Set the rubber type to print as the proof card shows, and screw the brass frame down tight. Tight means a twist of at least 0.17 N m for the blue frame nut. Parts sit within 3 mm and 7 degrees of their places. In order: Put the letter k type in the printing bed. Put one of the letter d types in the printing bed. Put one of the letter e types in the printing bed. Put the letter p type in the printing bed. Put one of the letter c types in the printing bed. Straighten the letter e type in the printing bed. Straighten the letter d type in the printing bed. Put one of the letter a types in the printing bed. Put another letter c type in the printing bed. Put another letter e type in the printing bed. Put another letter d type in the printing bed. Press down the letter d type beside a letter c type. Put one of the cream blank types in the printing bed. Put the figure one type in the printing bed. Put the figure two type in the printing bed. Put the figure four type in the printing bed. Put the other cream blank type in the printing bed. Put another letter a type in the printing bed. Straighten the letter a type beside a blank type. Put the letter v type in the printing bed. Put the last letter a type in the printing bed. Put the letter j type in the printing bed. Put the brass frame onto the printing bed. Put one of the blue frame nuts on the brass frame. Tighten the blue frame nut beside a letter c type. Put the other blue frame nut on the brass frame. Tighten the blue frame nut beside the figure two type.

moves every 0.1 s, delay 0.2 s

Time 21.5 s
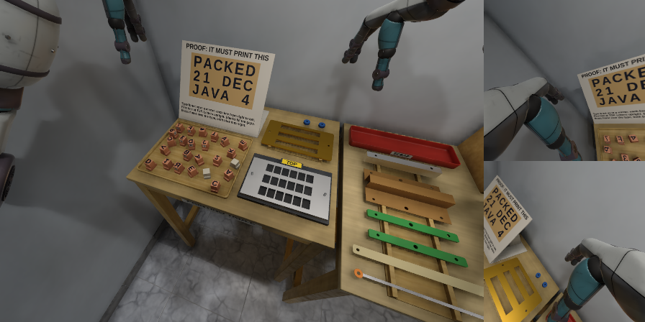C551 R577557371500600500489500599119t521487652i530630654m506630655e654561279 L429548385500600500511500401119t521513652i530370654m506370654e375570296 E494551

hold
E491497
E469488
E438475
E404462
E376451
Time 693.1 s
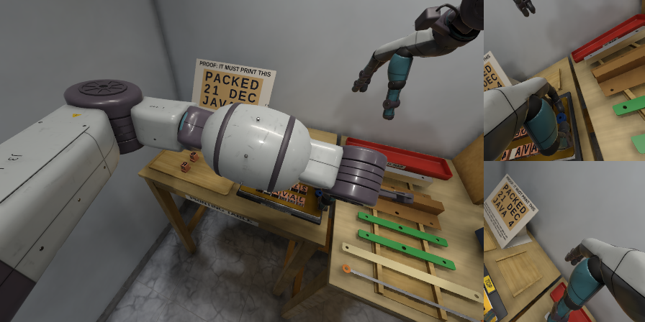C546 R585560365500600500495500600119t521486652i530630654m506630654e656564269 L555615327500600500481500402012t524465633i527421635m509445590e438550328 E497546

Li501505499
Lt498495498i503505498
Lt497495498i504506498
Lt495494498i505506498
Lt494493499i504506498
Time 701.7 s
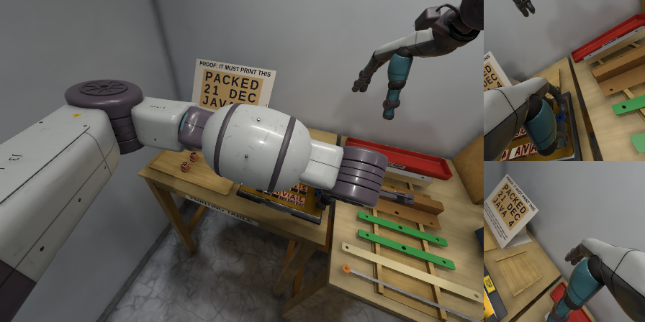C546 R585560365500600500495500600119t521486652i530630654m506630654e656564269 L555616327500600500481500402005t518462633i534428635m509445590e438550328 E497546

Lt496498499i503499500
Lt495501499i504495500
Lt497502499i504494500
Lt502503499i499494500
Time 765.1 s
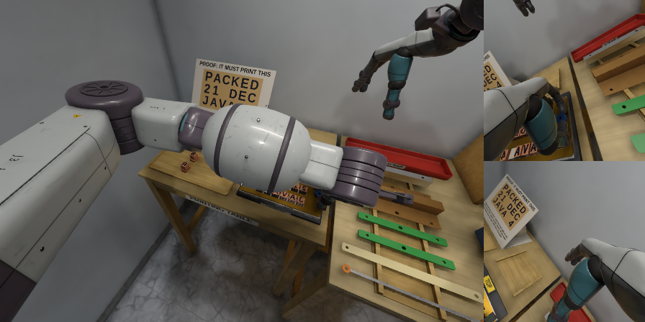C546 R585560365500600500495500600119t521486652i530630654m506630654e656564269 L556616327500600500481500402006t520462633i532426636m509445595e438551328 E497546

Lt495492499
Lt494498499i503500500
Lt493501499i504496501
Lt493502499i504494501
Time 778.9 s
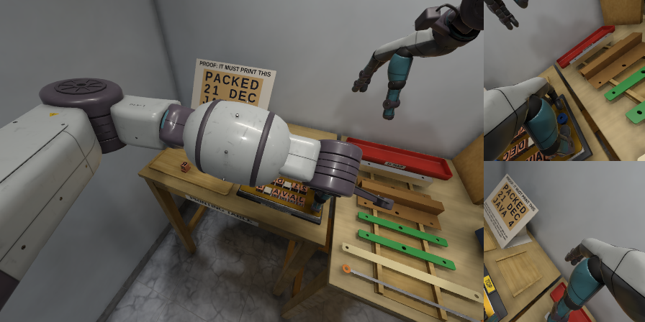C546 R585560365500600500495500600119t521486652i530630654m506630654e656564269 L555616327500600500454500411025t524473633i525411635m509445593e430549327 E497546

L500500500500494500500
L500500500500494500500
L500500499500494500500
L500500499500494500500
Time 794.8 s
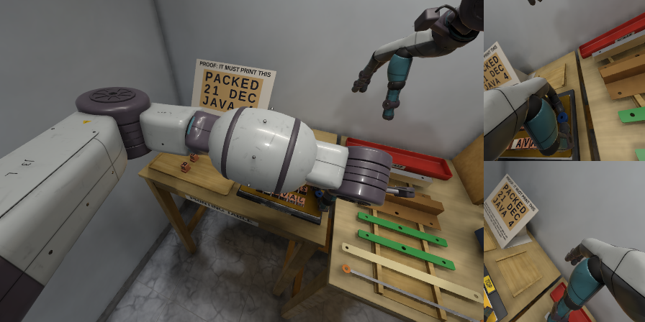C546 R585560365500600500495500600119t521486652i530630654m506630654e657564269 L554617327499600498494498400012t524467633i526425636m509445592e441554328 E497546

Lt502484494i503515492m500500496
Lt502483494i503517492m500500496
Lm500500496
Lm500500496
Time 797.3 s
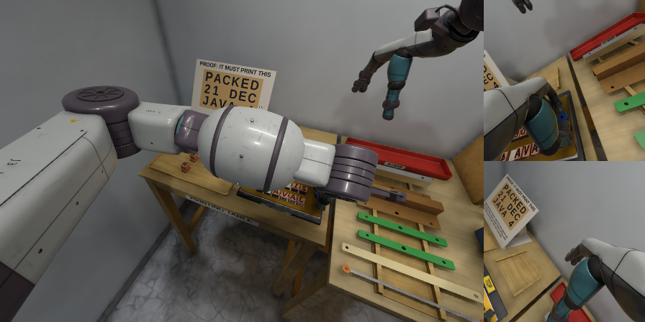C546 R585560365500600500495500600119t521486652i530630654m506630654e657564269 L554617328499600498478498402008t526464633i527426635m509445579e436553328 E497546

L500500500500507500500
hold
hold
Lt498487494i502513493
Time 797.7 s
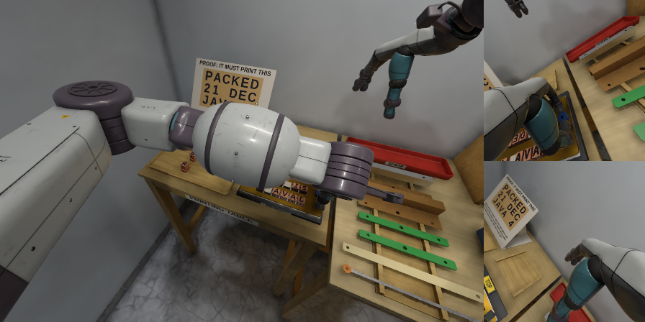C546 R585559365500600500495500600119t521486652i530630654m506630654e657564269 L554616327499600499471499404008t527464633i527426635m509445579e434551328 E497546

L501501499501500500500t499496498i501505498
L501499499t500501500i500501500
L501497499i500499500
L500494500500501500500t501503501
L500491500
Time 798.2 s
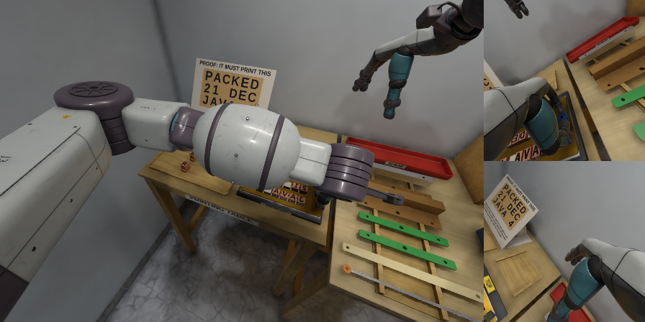C546 R585559365500600500495500600119t521486652i530630654m506630654e656564269 L555616327500600500471499404007t526463632i527426635m509445579e434551328 E497546

L499487500t500503500i499497500
L499485499t499506500i499492499m500501504e498489500
L498482500t498509500i498489499m500501508
L496480502t498506500i499492500m500502509
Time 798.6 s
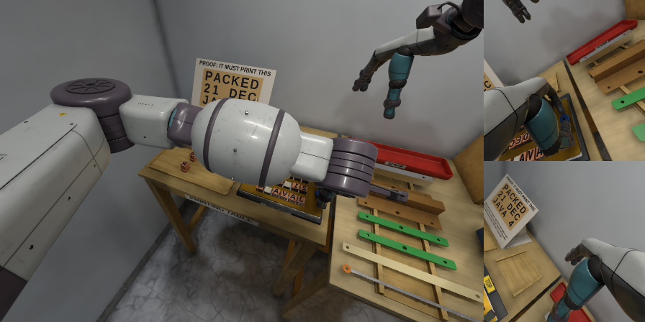C546 R585559365500600500495500600119t521486652i530630654m506630654e656564269 L555612327500600500470499405012t527466633i526424636m509445579e434549328 E497546

L492480503t498501500m500500508
L489479505t499500500i500497500m500499506e486486500
L483478508500501500500t499503501i499494500
L477478511t496507507i498492506m500500502
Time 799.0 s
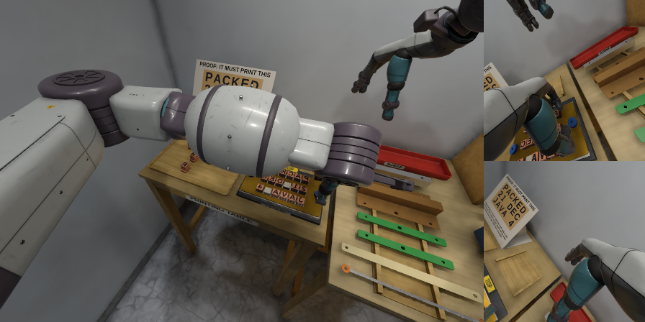C546 R585560365500600500495500600119t521486652i530630654m506630654e656564269 L553605328500600500470500405023t525473633i525413635m509447589e431545328 E497546

L470479513500502500500t495510512i497492510e464486492
L463482514t498510515i498490515
L459484517500501500500t500510513i498491513
L457488518499502500500t503510507i500494507e452493484
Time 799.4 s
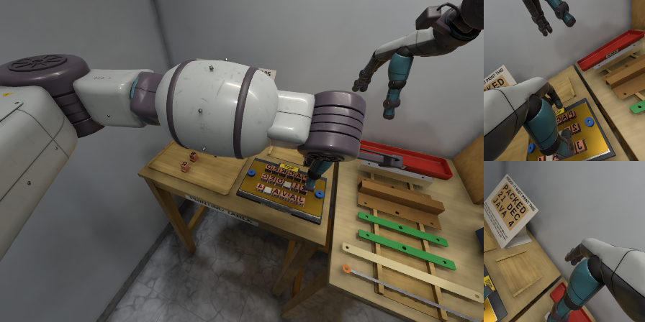C546 R585560365500600500495500600119t521486652i530630654m506630654e656564269 L543596332500600500468500405035t521480641i523404642m509446593e420539326 E497546

L456488520499502500500t502510502i500491502
L456488520500502500500t502509500i500489500
L457490519500502500500t502511500i500487500e456495478
L458492518t498512500i500492501
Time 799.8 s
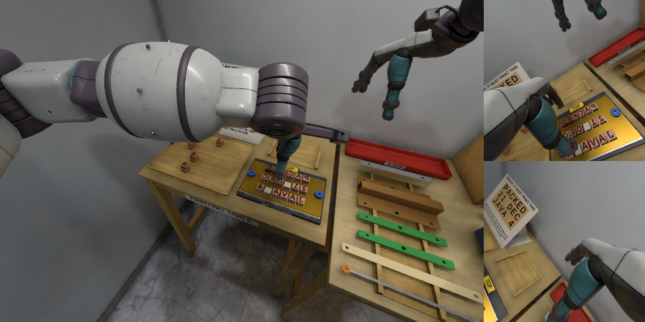C546 R585560365500600500495500600119t521486652i530630654m506630654e657564269 L525590340500600500466500406054t523494653i522392654m509446593e400536319 E497546

L458493517500501500500t498512500i500491500
L459495516500502500500t498509498i500491498e463498475
L462496515t500505499
L466497513500501500500
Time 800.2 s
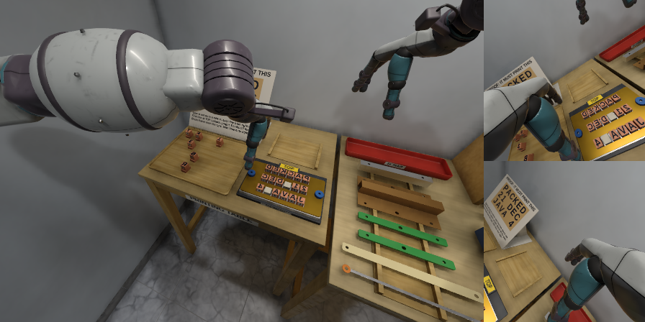C546 R585560365500600500495500600119t521486652i530630654m506630654e657564269 L507586348500600500464500407077t522508653i521377655m509446593e382535310 E497546

L473500511t500501500
L478500510500501500500
L485500508
L489500506
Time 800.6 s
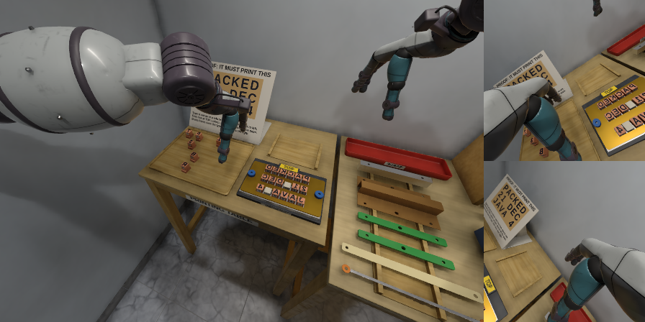C546 R585560365500600500495500600119t521486652i530630654m506630654e657564269 L493585353500600500462500408085t521514652i521372653m509446593e370535301 E497546

L495500503
hold
hold
hold
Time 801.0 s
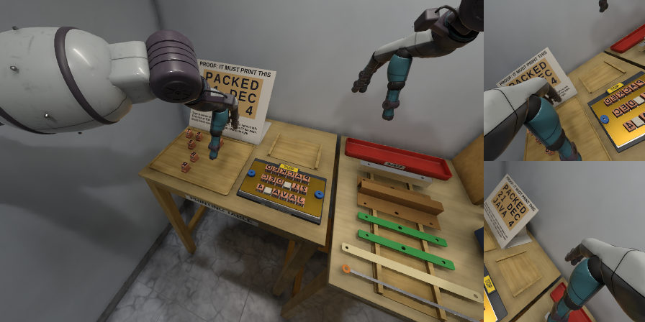C546 R585560365500600500495500600119t521486652i530630654m506630654e657564269 L488585356500600500461500408085t521514652i521372653m509446593e366536298 E497546

hold
hold
hold
hold
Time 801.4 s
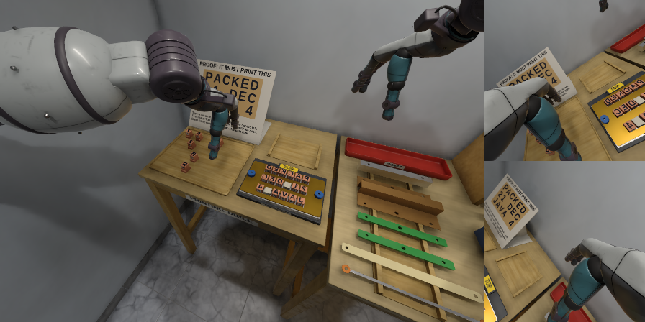C546 R585560365500600500495500600119t521486652i530630654m506630654e657564269 L488585356500600500461500408085t521514652i521372653m509446593e366536298 E497546

hold
hold
hold
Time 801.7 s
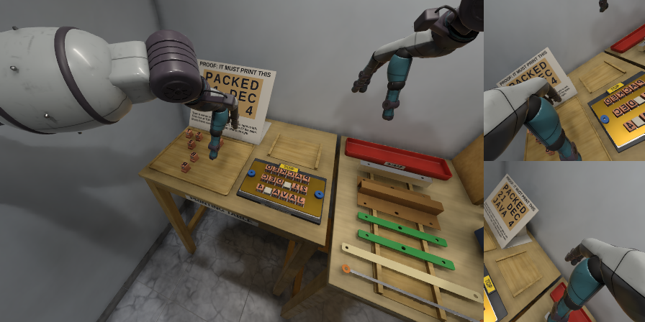C546 R585560365500600500495500600119t521486652i530630654m506630654e657564269 L488585356500600500461500408085t521514652i521372653m509446593e366536298 E497546

hold
hold
hold
hold
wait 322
done
